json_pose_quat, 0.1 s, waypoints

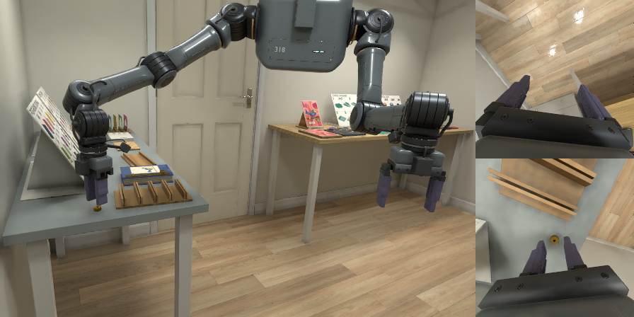R 499 -541 38, 0 0 -100, 46 89 0, 36. L 565 234 137, 0 0 -100, 0 100 0, 94. Base. Camera 1256 -83 397, -96 -9 -27, -11 99 6
{"right": {"position": [0.499, -0.541, 0.038], "rotation": [0.001, -0.238, -0.971, -0.001], "gripper": 0.036}, "left": {"position": [0.565, 0.234, 0.137], "rotation": [0.000, 0.000, 1.000, 0.000], "gripper": 0.094}, "base": [0.000, 0.000, 0.000]}

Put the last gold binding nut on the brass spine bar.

{"right": {"position": [0.499, -0.541, 0.017], "rotation": [-0.002, -0.241, -0.970, 0.000]}, "left": {"position": [0.565, 0.234, 0.138]}}
